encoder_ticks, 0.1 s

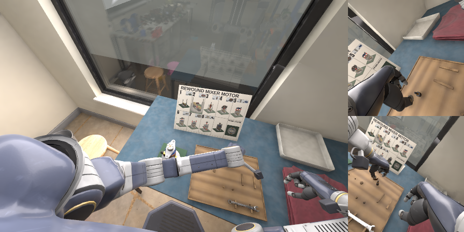R joints 9 13 47 112 30 -110 -49, 358 -352 202, -3 18 -98, 98 17 0, 13, tips 15 27 125, 15 67 126, 7 44 74, -10 40 66, -21 39 60. L joints -27 32 -37 68 -4 -64 40, 450 -173 96, -1 -1 -100, -90 43 0, 17, tips 15 -24 124, 15 -69 126, 7 -43 74, -10 -40 66, -22 -39 60. Torso joints 708. Base. Camera 105 25 765, 60 22 -77, 34 -94 0
2149,2193,2582,3328,2393,795,1491,13,15,27,125,15,67,126,7,44,74,-10,40,66,-21,39,60,1742,2408,1625,2820,2002,1319,2507,17,15,-24,124,15,-69,126,7,-43,74,-10,-40,66,-22,-39,60,708,0,0,2048

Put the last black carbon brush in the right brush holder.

2149,2193,2582,3328,2393,795,1491,13,16,27,125,15,67,126,6,44,74,-10,40,66,-21,39,59,1740,2407,1625,2814,2000,1326,2510,10,15,-32,123,16,-60,124,7,-43,73,-10,-40,65,-21,-39,59,708,0,0,2048
